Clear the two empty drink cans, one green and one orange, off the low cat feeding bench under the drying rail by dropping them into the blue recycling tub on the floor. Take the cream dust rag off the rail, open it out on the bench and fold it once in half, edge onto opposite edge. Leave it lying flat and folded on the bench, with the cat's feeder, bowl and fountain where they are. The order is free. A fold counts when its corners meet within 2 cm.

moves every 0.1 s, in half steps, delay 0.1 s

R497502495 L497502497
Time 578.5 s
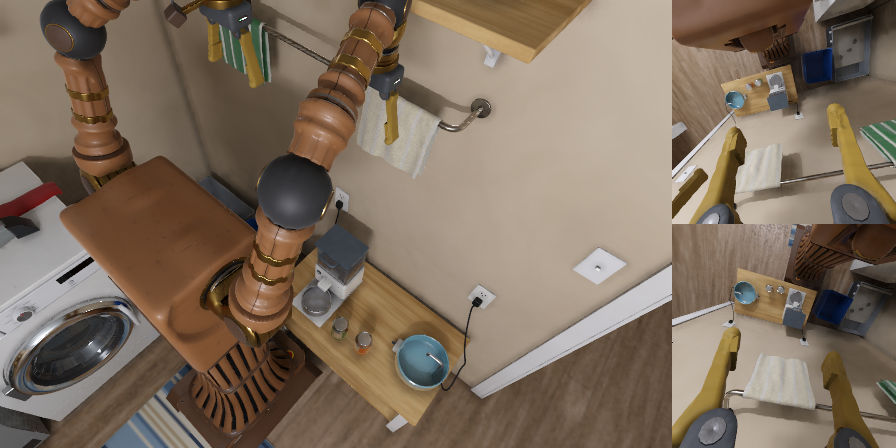C555 R521615387499600499424500565100e489587319 L460606411500600500424500565100e390587403

R495498494 L497500497
R495502494e528520545 L497506497e538518520
R495512496e528528545 L497514497e536524520
R497520497e528536545 L497522497e538534520
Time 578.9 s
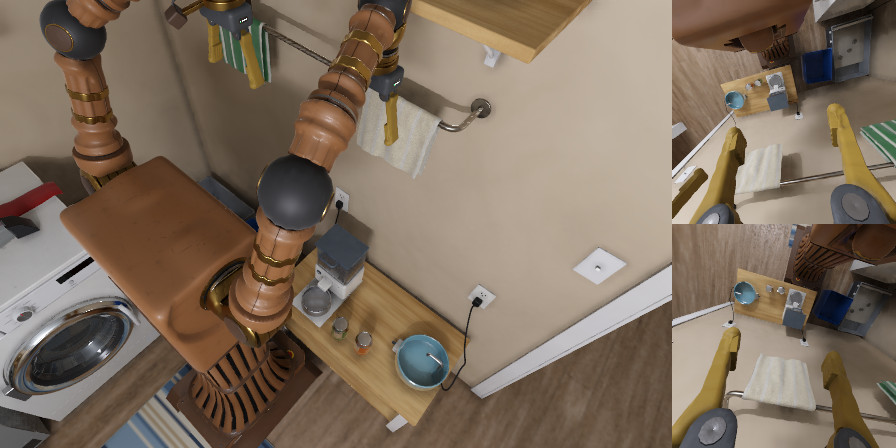C555 R521616387499600499424500565100e489588319 L460607411500600500424500565100e390587403

R497530497e525544546 L497530497e538542520
R499540497e525552548 L497538497e538550520
R497548495e523560545 L497546497e536558520
R497554495e522564545 L497554497e534562519
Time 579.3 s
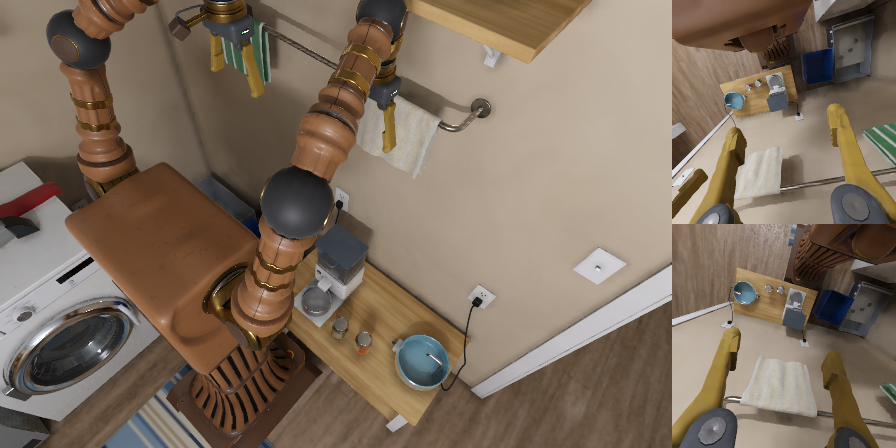C555 R521621387499600499424500565100e490592319 L460612411500600500424500565100e390592403

R497560495e522566543 L497560497e531564520
R497564497e521566540 L497564497e529564522
R497564497e523564541 L497562497e529564522
R497556497e523564541 L497556497e531562520
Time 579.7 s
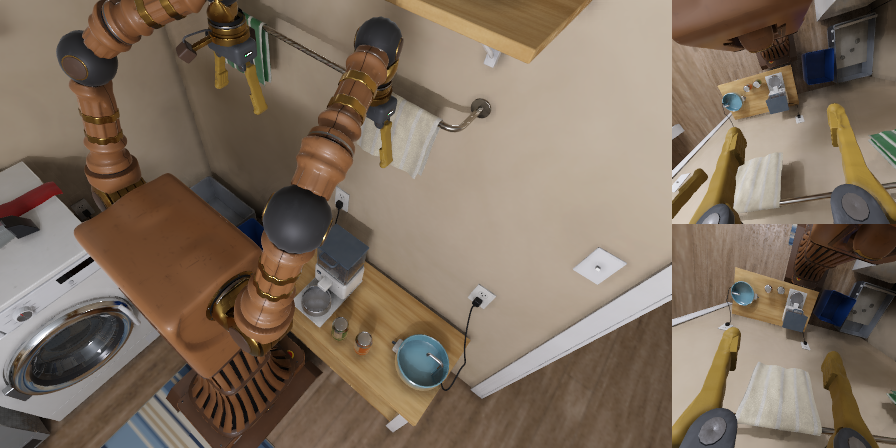C555 R521630387499600499424500565100e489601318 L460621410500600500424500565100e390601403

R497550495e520562542 L497552497e534562519
R495546494e520562544 L495548496e536562518
R495548494e520564544 L497550497e536562518
R495550496e520564542 L497552497e534562519
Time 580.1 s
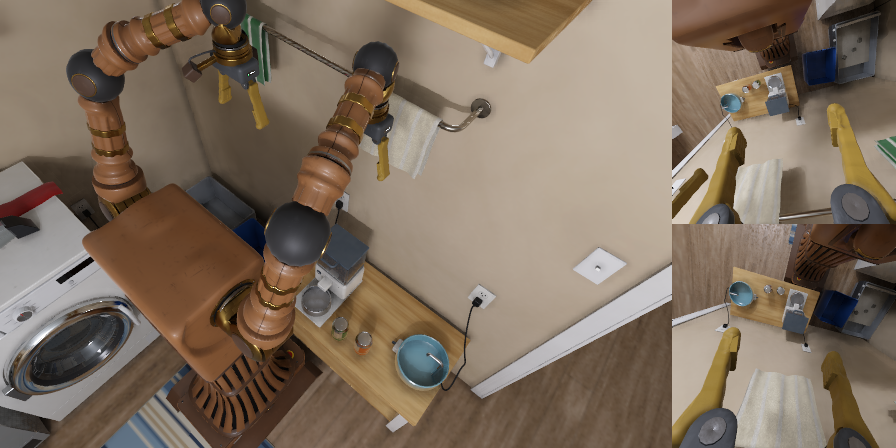C555 R521641387499600499424500565100e489610318 L459631411500600500424500565100e389609404

R497550497e522564543 L497552497e534562519
R497552495e523564541 L497554497e534562519
R497552495e523564541 L497552497e534562519
R497552495e522564543 L497550497e534562519
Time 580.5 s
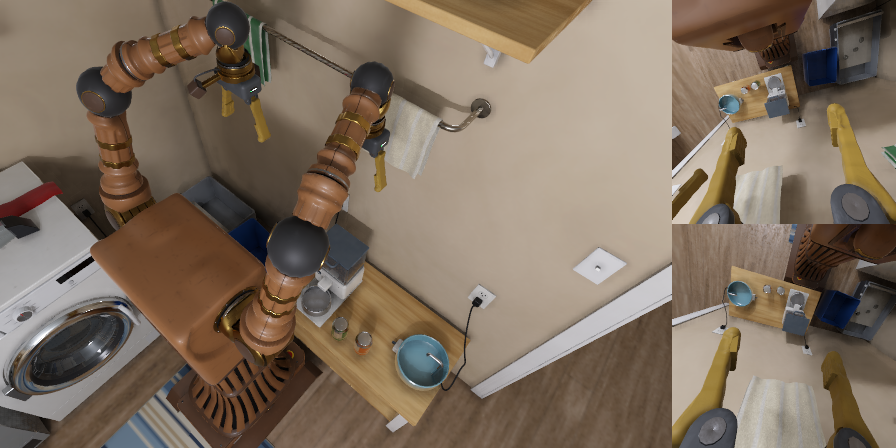C555 R521650387499600499424500565100e489619319 L459640411500600500424500565100e389618403

R497552497e520564542 L497552497e532562519
R497552497e520564542 L497554497e532562519
R497552497e520564542 L497554497e532562519
R497552497e521564540 L497552497e534562519
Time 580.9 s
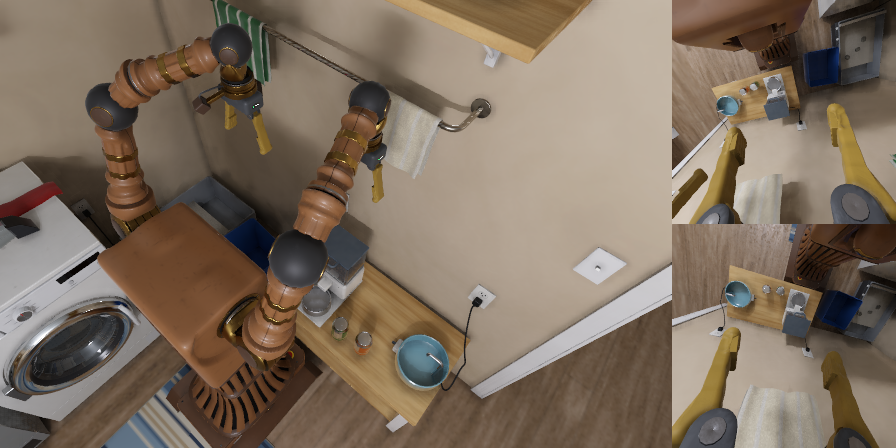C555 R521659387499600499424500565100e489628319 L459649410500600500424500565100e389627404

R497552497e521564540 L497550497e534562519
R497552497e521564540 L497550497e534562519
R497554497e521564540 L497554497e532562519
R499554497e521564540 L497554497e532562519
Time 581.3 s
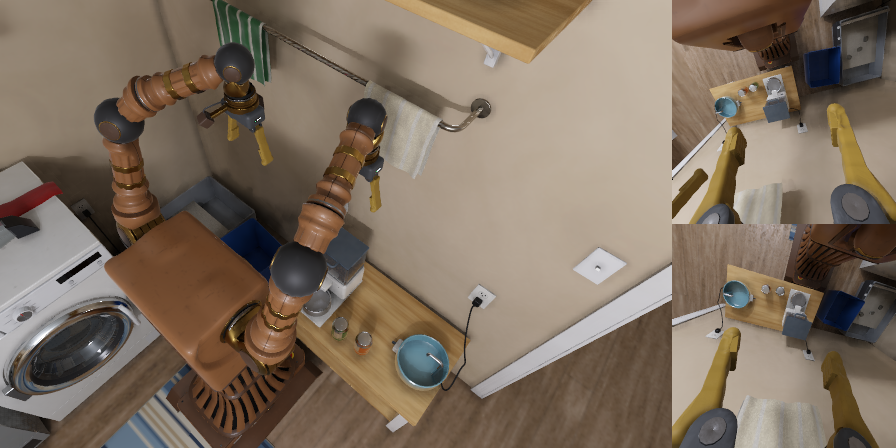C555 R521667387499600499424500565100e489637319 L459658410500600500424500565100e390636404

R499554497e521564540 L497554497e532562519
R499552497e521564540 L497550497e532562517
R497552495e521564538 L498552499e532562517
R497552495e521564538 L499552497e532562517
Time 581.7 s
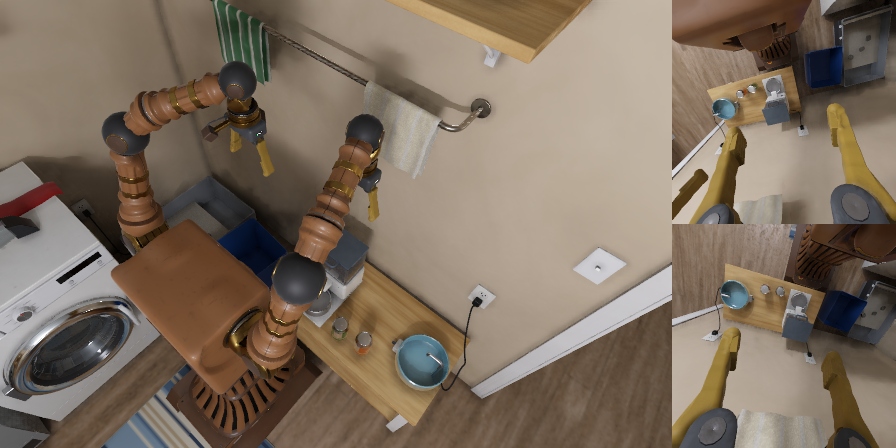C555 R521676387499600499424500565100e489646319 L459667410500600500424500565100e390645404

R497554495e520564536 L497554497e530562518
R497552497e521564538 L497552497e530562518
R497552497e520564538 L497552497e530562518
R497552497e520564538 L497552497e530562518
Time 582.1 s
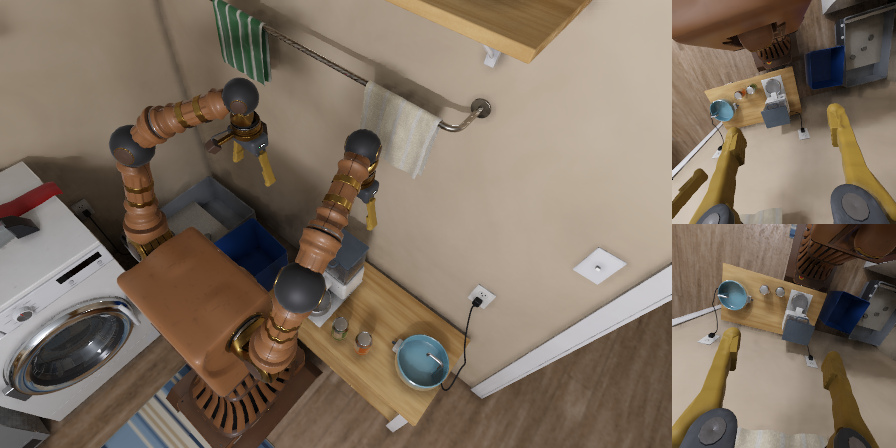C555 R521685387499600499424500565100e489655319 L459676410500600500424500565100e390654404

R497552497e520564538 L497554497e530562518
R497552497e520564538 L497552497e531562516
R497552497e520564538 L496552499e531562516
R499554497e520564536 L498552499e531562516
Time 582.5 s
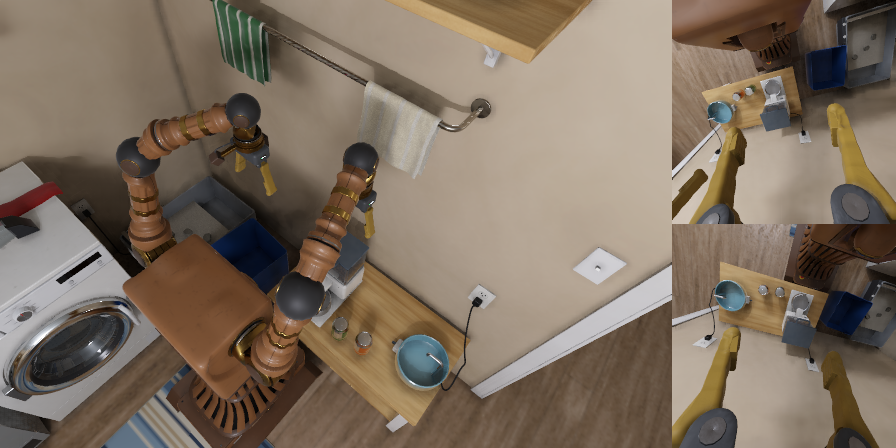C555 R521694387499600499424500565100e489664319 L459685410500600500424500565100e390663404

R499554497e520564536 L499552497e530562518
R499552497e520562536 L499554497e530562518
R497550497e518562535 L497552497e528562517
R497552497e518562535 L497552497e528560517
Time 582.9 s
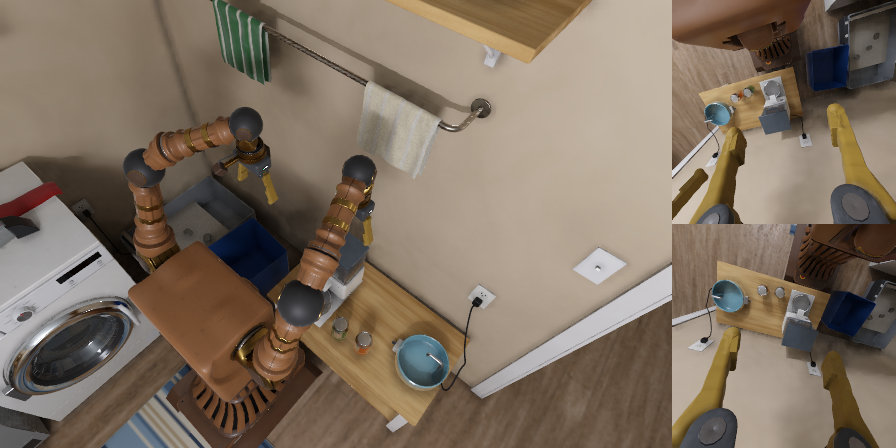C555 R521702387499600499424500565100e489673319 L460692410500600500424500565100e390672404

R497552497e518562535 L497550497e529560515
R497548497e520562536 L497546497e531560516
R497540497e519562540 L496540499e536562513
R497530497e519554540 L496532499e535554515
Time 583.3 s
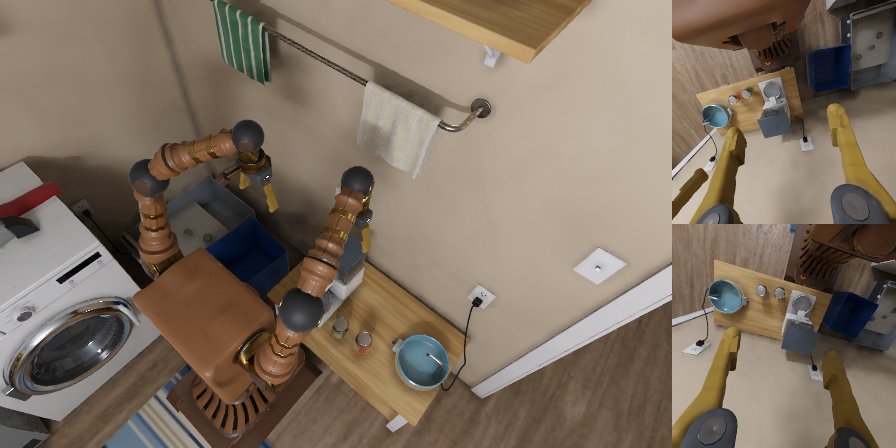C555 R521712387499600499424500565100e489681320 L459702410500600500424500565100e390681404

R499522497e518542537 L499524497e533540515
R499514497e518526535 L499514497e529526515
hold
hold
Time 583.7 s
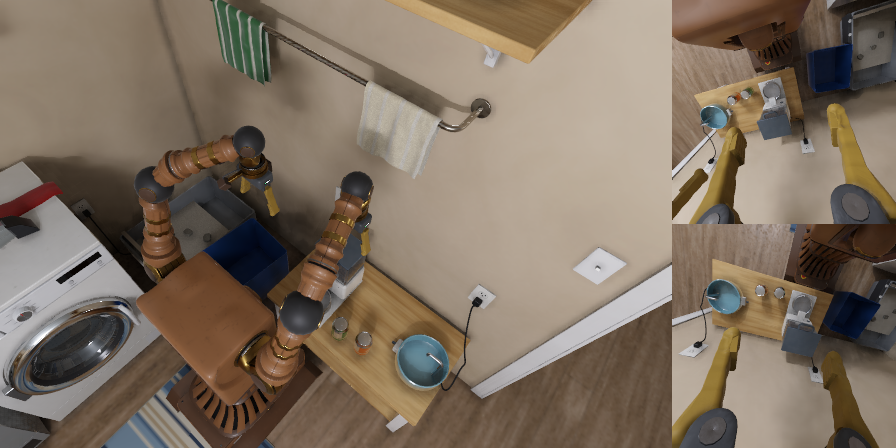C555 R521715387499600499424500565100e490688321 L459706410500600500424500565100e391687404

hold
L497502497
hold
hold
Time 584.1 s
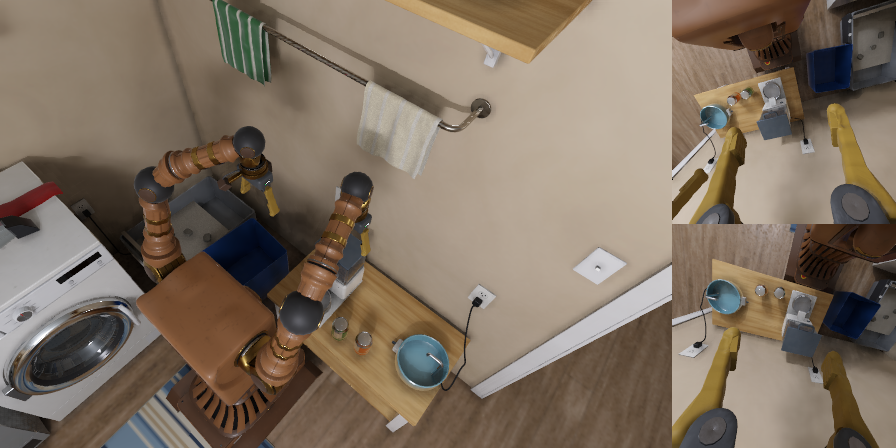C555 R521715387499600499424500565100e490688321 L459706410500600500424500565100e391687404

hold
R497506495e519516531 L497506497e528516517
R497518495e519528531 L497518497e528528517
R497534497e519546533 L498536499e529544515
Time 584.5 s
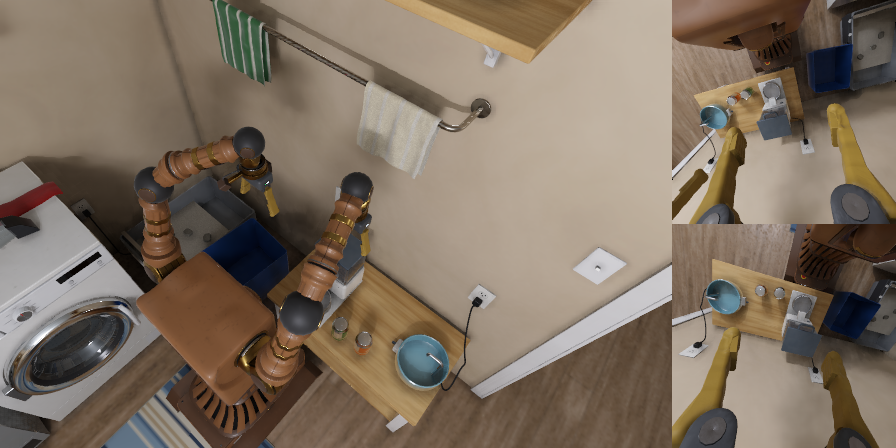C555 R521716387499600499424500565100e490688321 L459706410500600500424500565100e391687404

R497550497e517556533 L498550499e524556516
R499564497e518562529 L498564499e520560517
R499566497e517562526 L497564497e519560519
R499558497e518562529 L497558497e522560515
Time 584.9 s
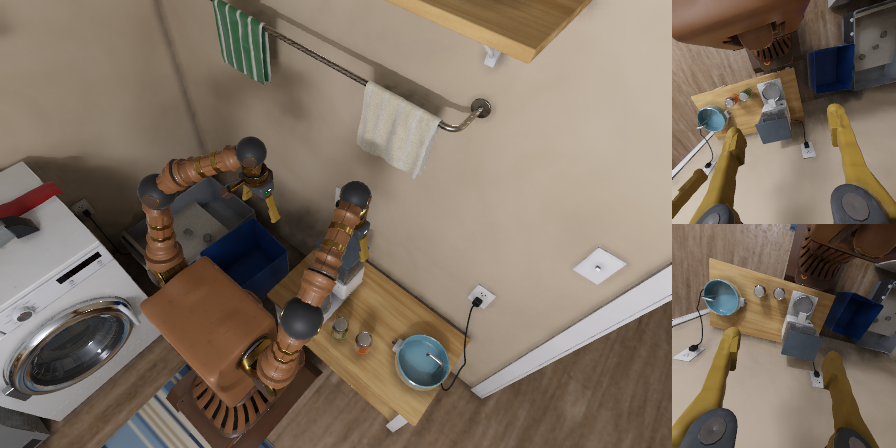C555 R521725387499600499424500565100e490695320 L459715411500600500424500565100e391694404

R497554497e518562531 L497554497e524560516
R497552497e518562531 L499552497e527560515
R497554497e518562531 L499552497e526560517
R499550497e517562533 L499552497e527560515
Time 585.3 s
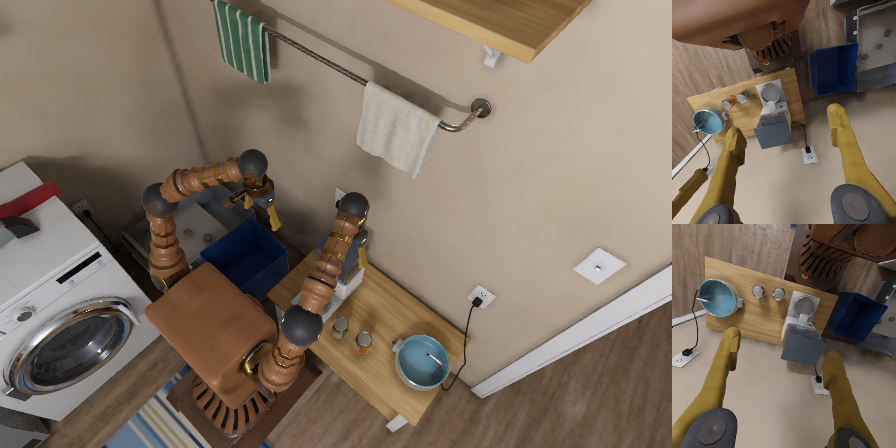C555 R521734387499600499424500565100e490703320 L459725410500600500424500565100e390703404

R499552497e517562533 L496552499e527560515
R497552497e517562533 L496552499e525560514
R497552497e518562531 L496552499e524560516
R497548497e517562533 L499548497e529560515
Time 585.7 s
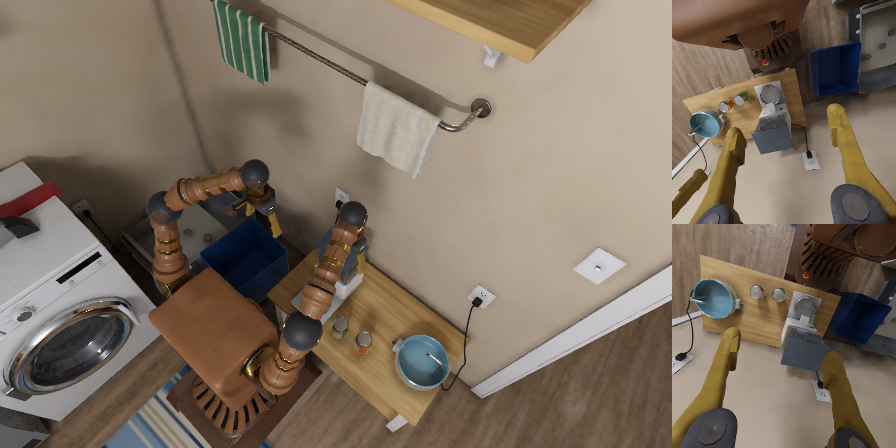C555 R521743387499600499424500565100e490712320 L459733410500600500424500565100e390712404

R499536497e518562537 L499538497e534560513
R499522497e518546537 L499522497e534544513
hold
hold
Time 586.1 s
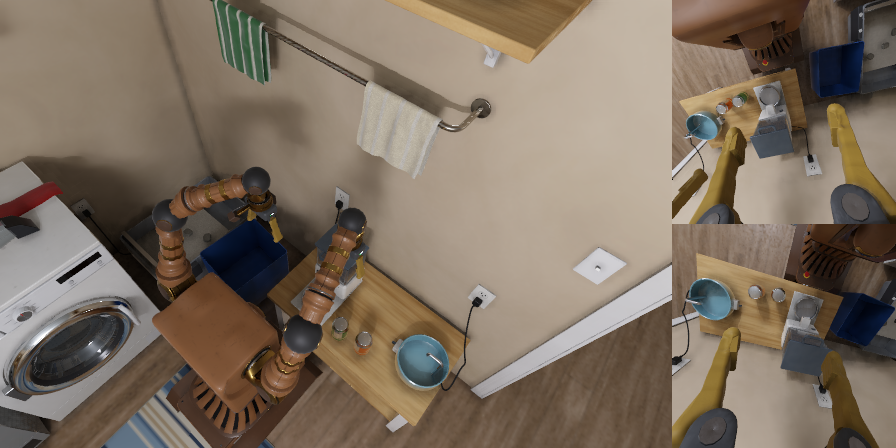C555 R521749387499600499424500565100e490721321 L459739411500600500424500565100e391720404

hold
hold
L509528490502508494500
L524558483504516489500e498508533
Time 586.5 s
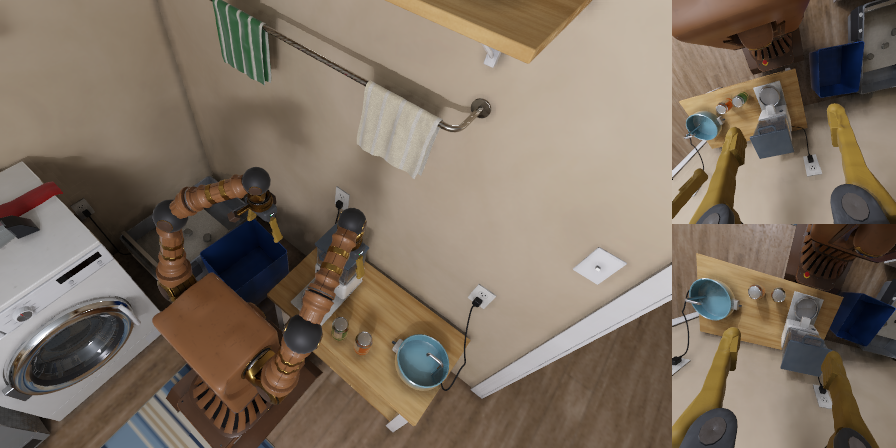C555 R521749387499600499424500565100e490721321 L459739410500600500424500565100e392721404

L539592475505526483500e491514560
L550610470507530477500e500524586
L555620467508534475500e512534602
L558622464507536473500e522538595
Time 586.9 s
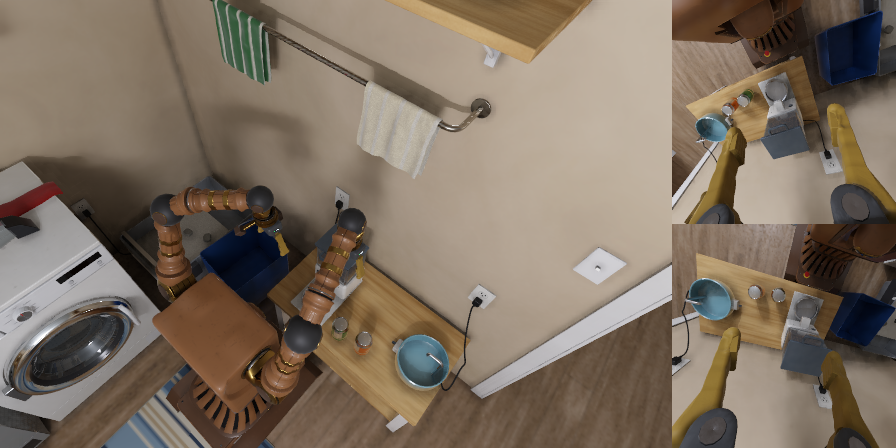C555 R521749387499600499424500565100e490721321 L466755407509600503434504575100e388722410

L558622462507538473500e528534578
L558622462507538473500e532530558
L558622462507536473500e536526545
L558624462507536473500e545526537
